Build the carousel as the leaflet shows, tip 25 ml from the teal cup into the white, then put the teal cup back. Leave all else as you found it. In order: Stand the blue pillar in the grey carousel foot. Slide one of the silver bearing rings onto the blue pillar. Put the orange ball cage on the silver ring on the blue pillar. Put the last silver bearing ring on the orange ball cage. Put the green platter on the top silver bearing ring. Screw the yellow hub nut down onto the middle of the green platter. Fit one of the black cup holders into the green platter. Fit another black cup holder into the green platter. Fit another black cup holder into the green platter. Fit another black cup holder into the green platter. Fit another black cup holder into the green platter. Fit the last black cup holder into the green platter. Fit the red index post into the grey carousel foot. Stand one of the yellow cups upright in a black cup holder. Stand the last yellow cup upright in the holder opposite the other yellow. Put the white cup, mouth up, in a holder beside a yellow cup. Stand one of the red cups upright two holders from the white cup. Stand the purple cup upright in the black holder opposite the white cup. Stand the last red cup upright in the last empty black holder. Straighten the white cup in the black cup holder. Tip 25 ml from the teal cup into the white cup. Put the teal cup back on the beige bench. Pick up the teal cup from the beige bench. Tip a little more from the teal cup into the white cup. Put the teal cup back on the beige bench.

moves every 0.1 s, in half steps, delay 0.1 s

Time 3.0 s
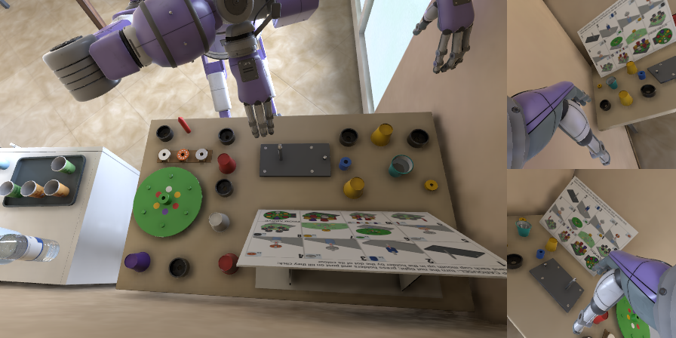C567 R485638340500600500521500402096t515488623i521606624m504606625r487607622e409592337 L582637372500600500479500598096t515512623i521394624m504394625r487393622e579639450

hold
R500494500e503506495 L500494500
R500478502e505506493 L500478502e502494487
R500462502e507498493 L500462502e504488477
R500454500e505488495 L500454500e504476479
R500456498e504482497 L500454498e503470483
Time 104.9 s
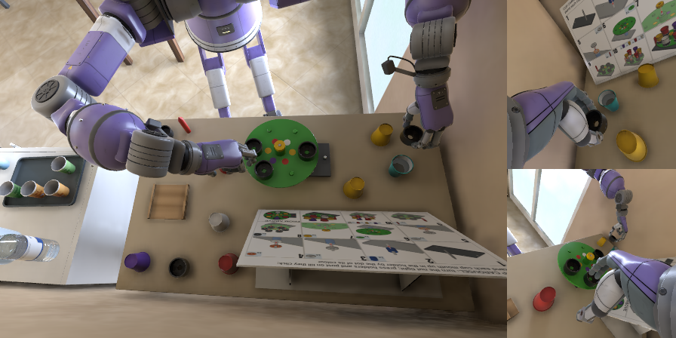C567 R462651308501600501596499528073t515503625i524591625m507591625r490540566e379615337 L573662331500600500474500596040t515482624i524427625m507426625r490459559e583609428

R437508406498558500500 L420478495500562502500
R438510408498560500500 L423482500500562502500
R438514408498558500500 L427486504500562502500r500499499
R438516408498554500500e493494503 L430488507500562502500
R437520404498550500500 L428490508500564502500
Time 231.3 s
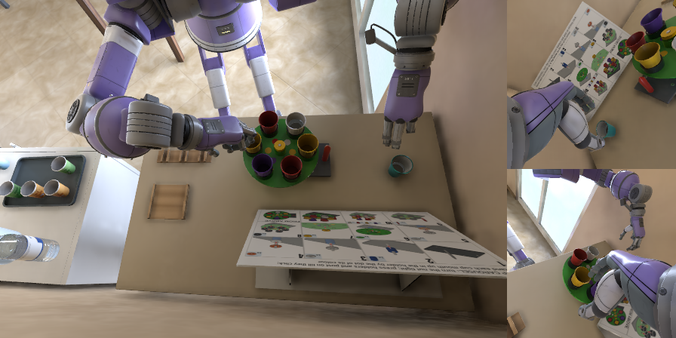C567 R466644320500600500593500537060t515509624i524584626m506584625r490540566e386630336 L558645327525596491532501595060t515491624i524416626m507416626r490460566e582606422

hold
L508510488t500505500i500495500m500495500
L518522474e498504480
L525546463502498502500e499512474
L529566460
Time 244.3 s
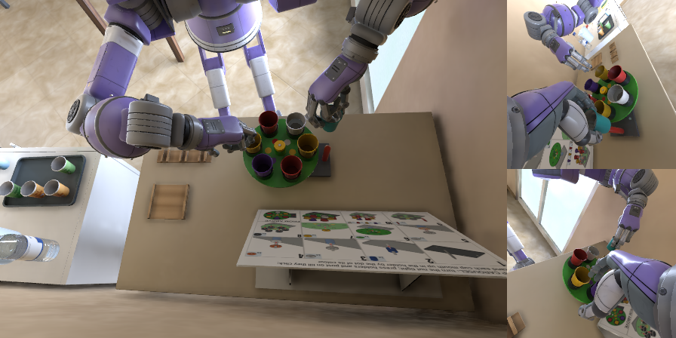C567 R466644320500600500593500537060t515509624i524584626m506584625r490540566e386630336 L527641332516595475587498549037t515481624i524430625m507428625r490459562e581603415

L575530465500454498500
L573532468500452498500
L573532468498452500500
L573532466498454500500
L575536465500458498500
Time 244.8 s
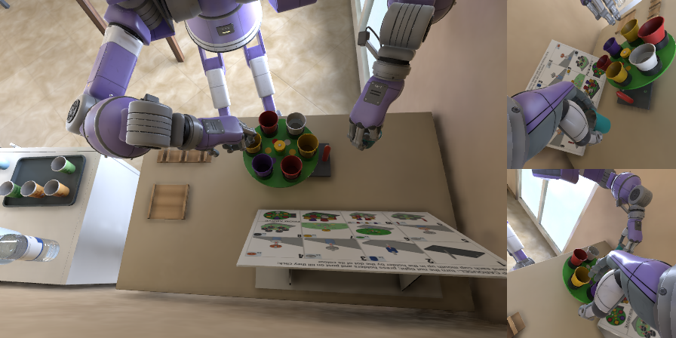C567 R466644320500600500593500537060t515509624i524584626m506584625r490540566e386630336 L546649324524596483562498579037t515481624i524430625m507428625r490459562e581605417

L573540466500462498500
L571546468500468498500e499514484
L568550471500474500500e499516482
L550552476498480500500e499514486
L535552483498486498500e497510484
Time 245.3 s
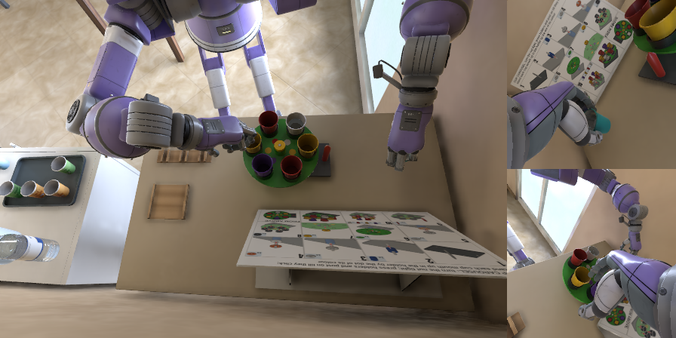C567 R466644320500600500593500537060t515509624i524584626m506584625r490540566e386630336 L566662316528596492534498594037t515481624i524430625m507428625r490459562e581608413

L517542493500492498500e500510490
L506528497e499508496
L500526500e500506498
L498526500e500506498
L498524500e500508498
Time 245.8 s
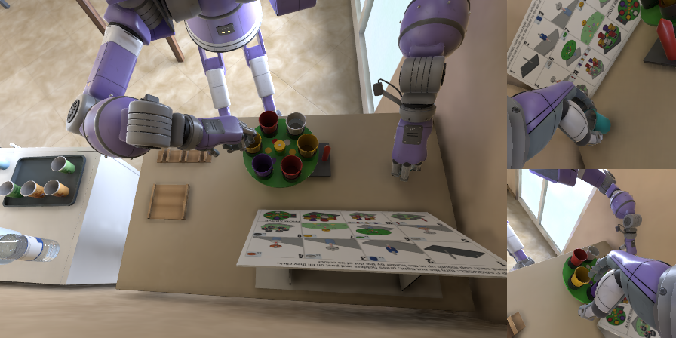C567 R466644320500600500593500537060t515509624i524584626m506584625r490540566e386630336 L568670315530595493530497595037t515481624i524430625m507428625r490459562e581610411

L498522500
L500514500
hold
hold
hold
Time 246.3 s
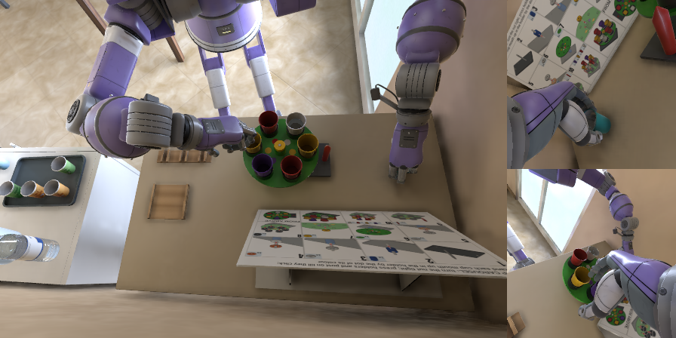C567 R466644320500600500593500537060t515509624i524584626m506584625r490540566e386630336 L568674315530595493530498595037t515481624i524430625m507428625r490459562e581611411

hold
hold
hold
Lt501498500m500501500
L500500500500502500500t500499500
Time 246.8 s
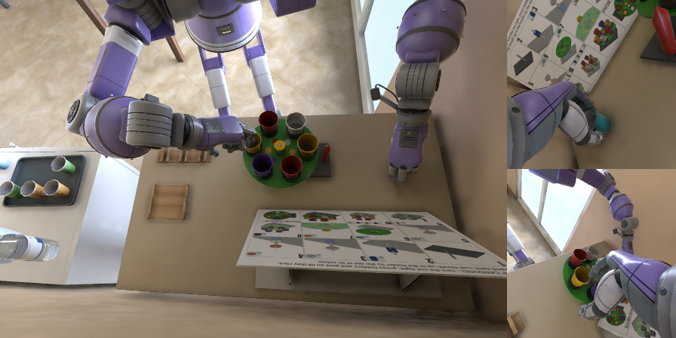C567 R466644320500600500593500537060t515509624i524584626m506584625r490540566e386630336 L568674315530595493530498595037t515481624i524430625m507428625r490459562e581611411

Lt500501500i500499500m500499500
L500500500500502500500t500502500i500498500m500498500
L500500500500502500500t500502500i500497500m500498500
L502500500502502500500t500503500i500497500m500497500
L502500500502502500500t500506500i500492500m500492500r500500501
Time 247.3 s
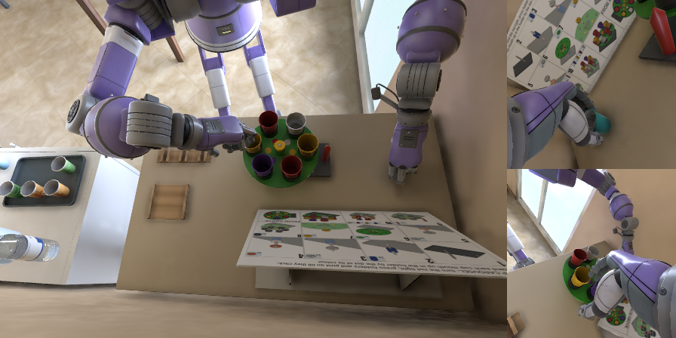C567 R466644320500600500593500537060t515509624i524584626m506584625r490540566e386630336 L568674315529595493532497595043t515484624i524427625m507426625r490459562e581611411

Lt500507500i500490500m500490500r500501503
L500500500500502500500i500491500r500501503
L500496500
L500476500500498500500r500500501
L496452503498494500500r500500501
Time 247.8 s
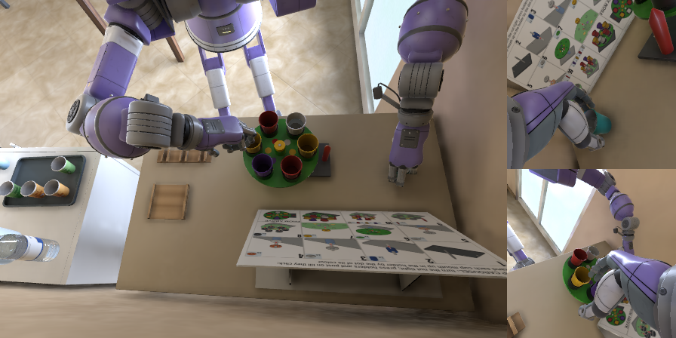C567 R466644320500600500593500537060t515509624i524584626m506584625r490540566e386630336 L568672315529595493533497594060t515491624i524416625m507416625r490460565e581610411

L486428513498494500500
L474412525
L462414538
L454420545
L461442540
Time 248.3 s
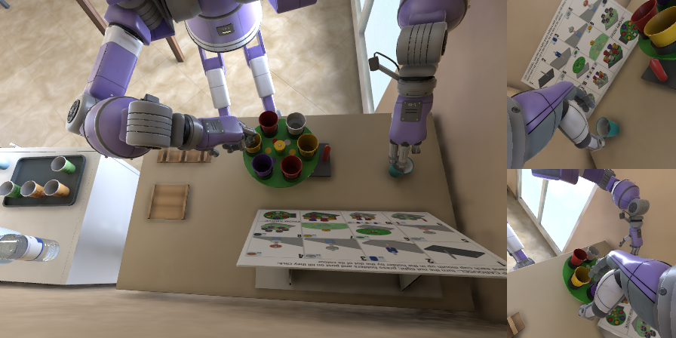C567 R466644320500600500593500537060t515509624i524584626m506584625r490540566e386630336 L562653321530595492530498595060t515491624i524416625m507416625r490460566e581606416

L471460530
L485480515
hold
L498500500
hold
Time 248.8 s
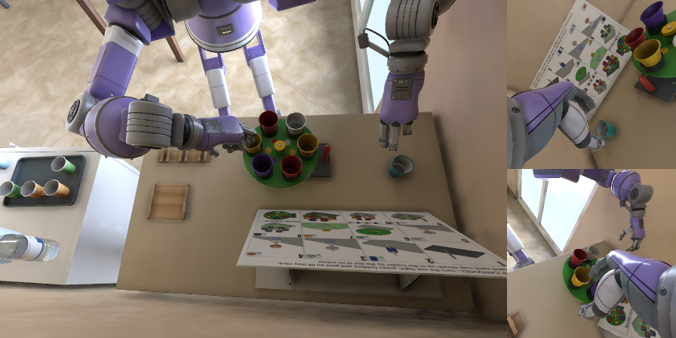C567 R466644320500600500593500537060t515509624i524584626m506584625r490540566e386630336 L557646326530595493530498595060t515491624i524416625m507416625r490460566e582604420

hold
hold
R488480500
R470460502
R445452502
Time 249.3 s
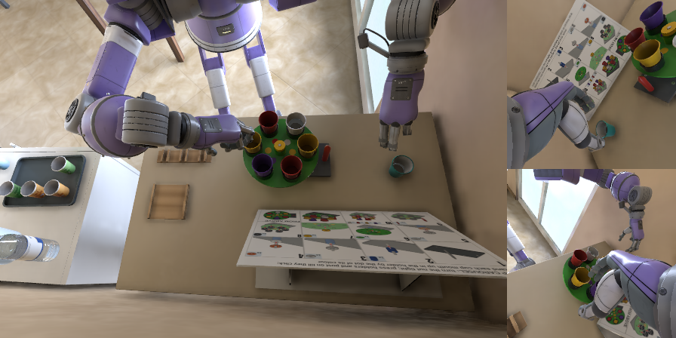C567 R464641320500600500593500537060t515509624i524584626m506584625r490540566e386629336 L557646326529595493530498595060t515491624i524416625m507416625r490460566e582604420

R427454504
R432464505
R448474504
R474488501e481488508
R494496499
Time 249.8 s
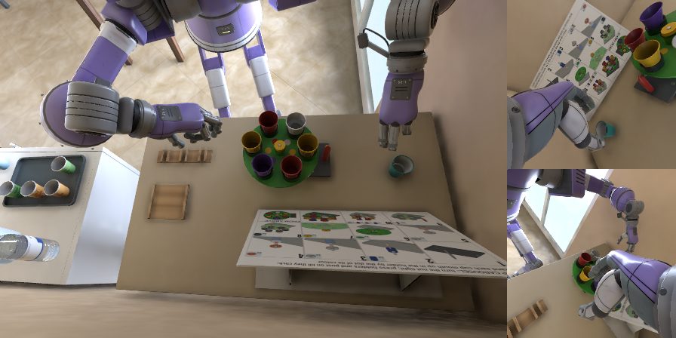C567 R448631321500600500593500537060t515509624i524584626m506584625r490540566e376625340 L556646326529595493530498595060t515491624i524416625m507416625r490460566e582604420

hold
R500500500
hold
hold
hold
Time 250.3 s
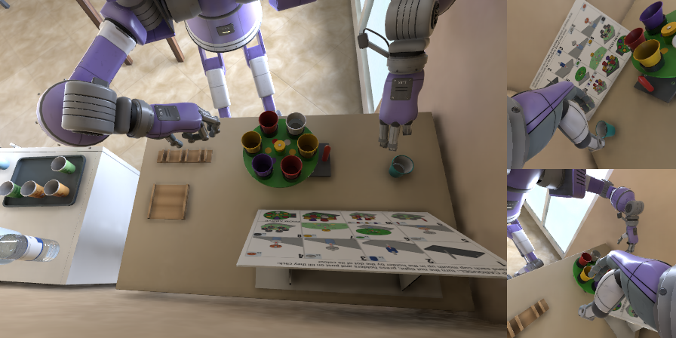C567 R448631321500600500593500537060t515509624i524584626m506584625r490540566e375624340 L556646326529595493530498595060t515491624i524416625m507416625r490460566e582604420

hold
hold
hold
hold
hold
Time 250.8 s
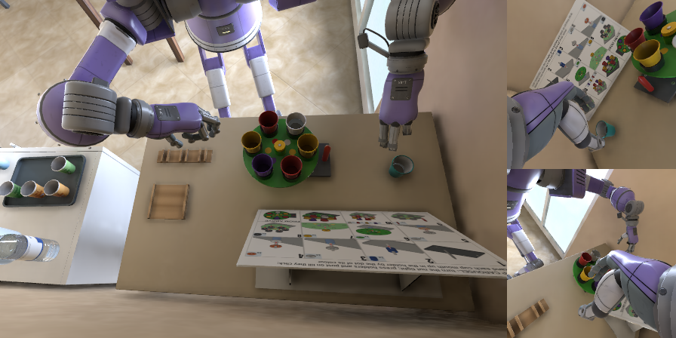C567 R448631321500600500593500537060t515509624i524584626m506584625r490540566e375624340 L556646326530595493530498595060t515491624i524416625m507416625r490460566e582604420

hold
hold
hold
hold
hold
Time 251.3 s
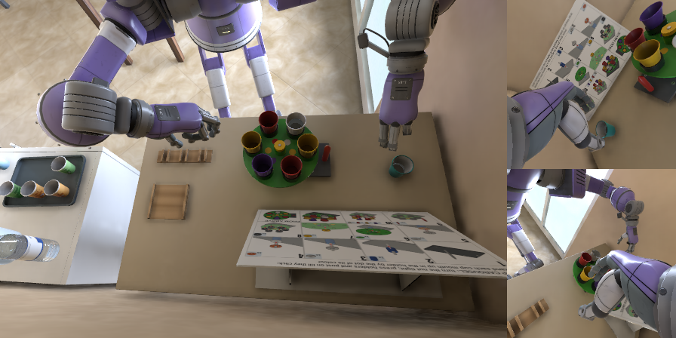C567 R448631321500600500593500537060t515509624i524584626m506584625r490540566e375624340 L556646326530595493530498595060t515491624i524416625m507416625r490460566e582604420

done
